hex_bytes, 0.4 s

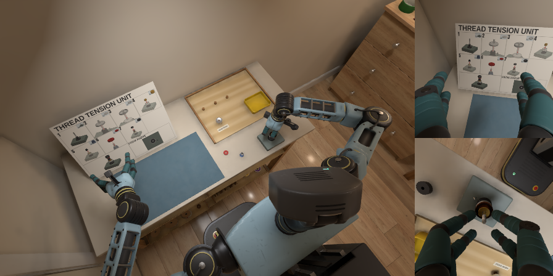R 282 987 488, 0 100 0, -49 0 -87, 24, tips 19 -20 131, 19 20 131, -19 20 131, -19 -20 131. L -327 812 252, -53 47 71, 80 0 60, 112, tips 19 66 131, 19 -66 131, -19 -66 131, -19 66 131. Base. Camera 1822, 0 91 42, 100 0 0

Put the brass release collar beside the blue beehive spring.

80880081E80D81B800C90800800800800800800800800800800800800800800800800800800000800800800800800800800800800800800800800800800
